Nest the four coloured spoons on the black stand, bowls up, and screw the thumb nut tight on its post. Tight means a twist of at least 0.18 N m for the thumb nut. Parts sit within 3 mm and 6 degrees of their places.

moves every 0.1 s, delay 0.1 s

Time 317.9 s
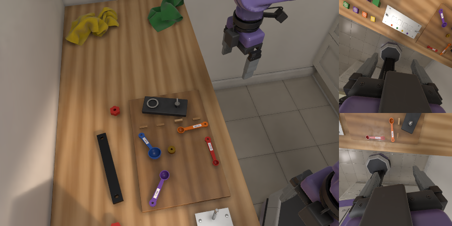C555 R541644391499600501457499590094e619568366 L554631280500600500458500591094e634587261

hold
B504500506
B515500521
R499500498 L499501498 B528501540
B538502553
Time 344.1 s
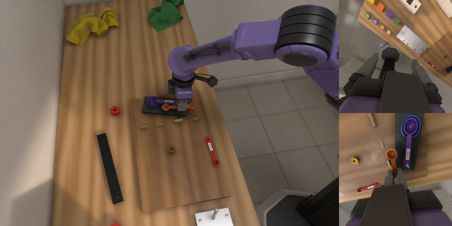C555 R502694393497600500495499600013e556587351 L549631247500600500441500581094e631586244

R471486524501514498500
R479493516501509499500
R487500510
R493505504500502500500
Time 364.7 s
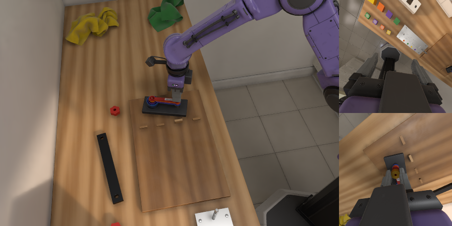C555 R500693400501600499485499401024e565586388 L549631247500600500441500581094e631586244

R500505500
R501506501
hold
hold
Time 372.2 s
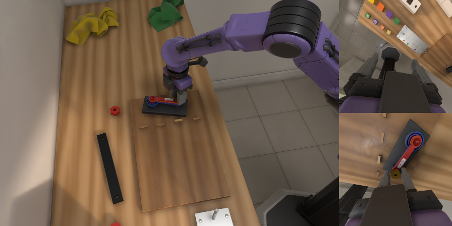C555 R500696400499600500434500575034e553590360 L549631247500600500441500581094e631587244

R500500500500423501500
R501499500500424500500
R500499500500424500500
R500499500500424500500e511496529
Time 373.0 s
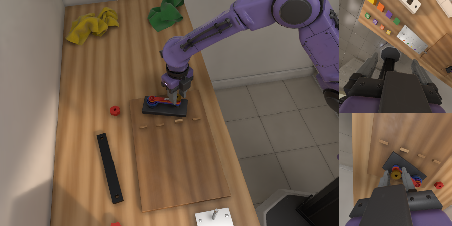C555 R500696400500600498431499428034e560586379 L549631247500600500441500581094e631587244

R500500499500442500500
hold
hold
R500500499500495500500
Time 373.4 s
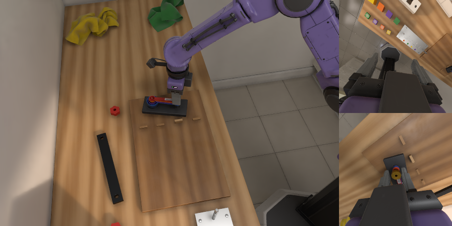C555 R500696400501600499483499402034e564587388 L549631247500600500441500581094e631587244

hold
hold
R500500500500500500466
hold
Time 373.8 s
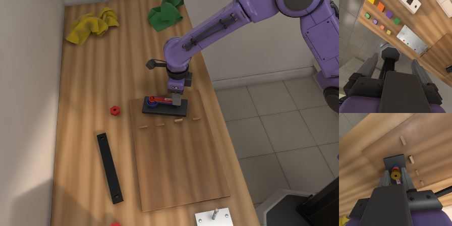C555 R500696400501600499485499401026e564588389 L549631247500600500441500581094e631587244

hold
hold
R500500500500502500500
R500500500500519500500e496497488
R500500500500541500500e492495477
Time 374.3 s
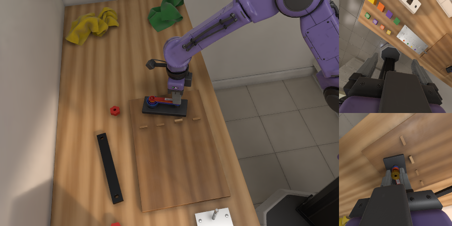C555 R500696400501600499485499401024e564588389 L549631247500600500441500581094e631587244

R501500500501560500500
R501499500501570500500
R501499500501574500500
R501499500500576500500
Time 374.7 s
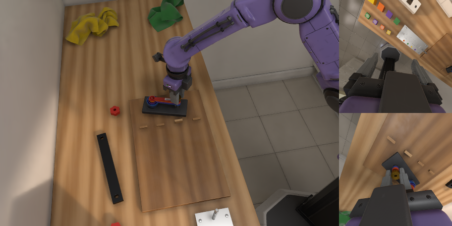C555 R500696400500600498438499422024e561586381 L549631247500600500441500581094e631587244

R501499500500576500500e488503464
R501499500500576500500
R500499500501576499500
R500499500501576499500
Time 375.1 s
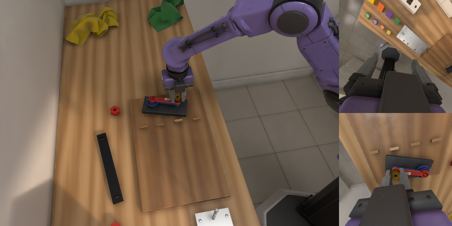C555 R500696400499600498400499492024e557587371 L549631247500600500441500581094e631587244

R500499501501577499500
R500499501500577500500e489510471
R501499501500577500500
R501499500500576500500
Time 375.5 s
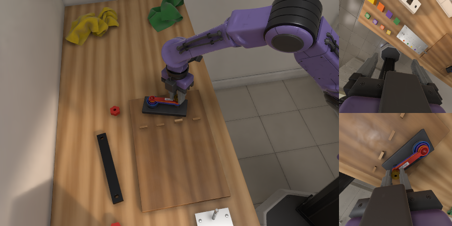C555 R500696400498600500427499568024e554589362 L549631247500600500441500581094e631587244

R501499500500576499500
R501499500500576499500e492513477
R501499500500576500500e492513478
R501499500500576500500e493513480
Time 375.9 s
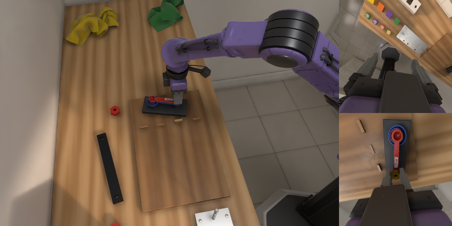C555 R500696400499600501500499600024e551592354 L549631247500600500441500581094e631587244

R501499500500576500500e494513482
R501499500500577500500e494512484
R501499501500577500500e495512486
R501499501500577499500e495511487
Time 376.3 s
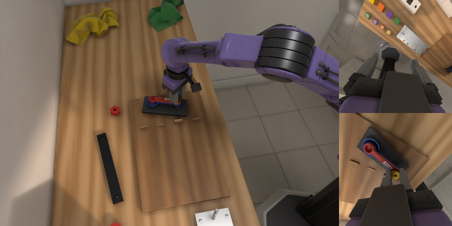C555 R500696400500600501573500568024e549596348 L549631247500600500441500581094e631587244

R501499501500576499500e495511488
R501499501500576499500e496511489
R500500501501577500500e496510490
R501499500501577500500e497509490
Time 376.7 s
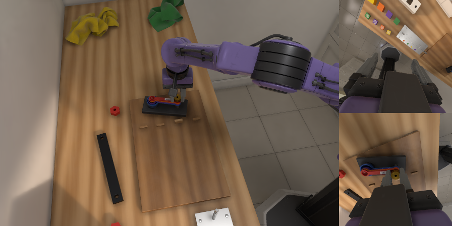C555 R500696400501600500600499493024e547600344 L549631247500600500441500581094e631587244

R500499500501577500500e497509491
R500499500500576500500e497508492
R500499500500576500500e497508493
R500499501500577500500e498508494
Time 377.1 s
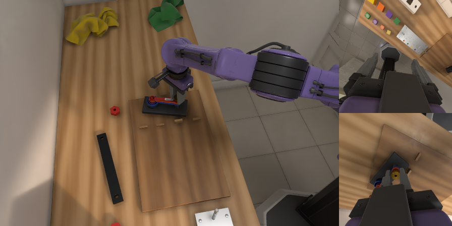C555 R500696400501600499554499416024e546603341 L549631247500600500441500581094e631587244

R500499501500577500500e498507495
R500499501500575500500e498507495
R500499501500558500500
R500499501500536500500
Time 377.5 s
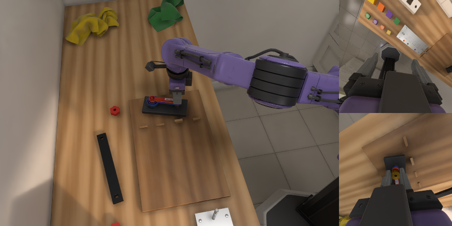C555 R500696400501600499485499401024e546605340 L549631247500600500441500581094e631587244

hold
hold
hold
hold
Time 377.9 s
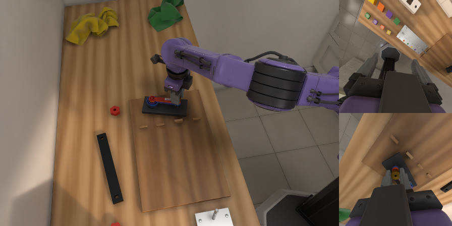C555 R500696400500600499455499411024e546605339 L549631247500600500441500581094e631587244

R500499501500500500515
R500499501500500500510
hold
hold
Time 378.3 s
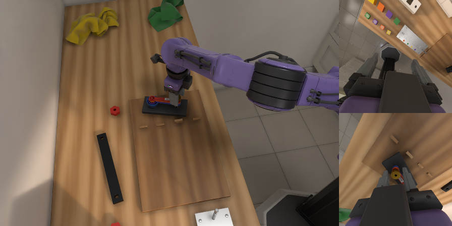C555 R500696400500600499455499411034e546605339 L549631247500600500441500581094e631587244

R500500500500498500500
R500500500500481500500
R500500500500459500500e501497502
R500500500500439500500e501496503
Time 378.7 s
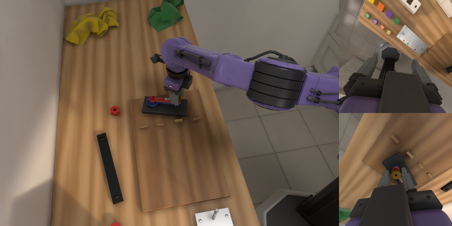C555 R500696400500600499458499409034e546605340 L549631247500600500441500581094e631587244

R500500499500429500500e502495503
R500500499500425500500e502494505
R501499499500424500500e503493506
R501499500500424500500e503492506
